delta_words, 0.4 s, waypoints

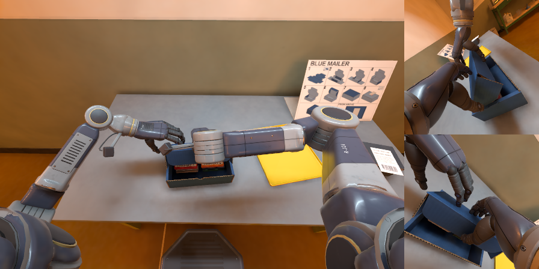R -14 500 306, 0 100 2, -12 -2 99, 59, tips 16 7 124, 20 79 125, 4 82 125, -13 87 122, -28 89 109. L -119 496 316, 34 94 3, -94 34 -8, 85, tips 15 3 124, 21 -97 125, 4 -96 125, -13 -97 121, -27 -97 106. Base. Head 0 53. Camera 656, 0 80 60, 100 0 0

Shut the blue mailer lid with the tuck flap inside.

R right 0 tipnear 1 open 1t500504500i501505500m499504500r500500500l500500500 L down 1 tipaway 0 close 1t500500500i500503501m500500500r500500500l500500500 B500500500
